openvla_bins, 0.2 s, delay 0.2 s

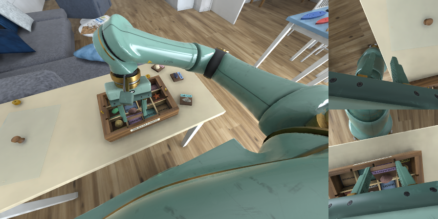R -99 17 366, -4 72 69, -89 28 -35, 55. L -466 174 191, 1 50 86, 16 -85 50, 36. Base. Camera 1230, 0 -50 -86

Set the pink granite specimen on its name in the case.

125 129 132 141 131 130 105 128 128 128 128 128 128 82 128 128 128
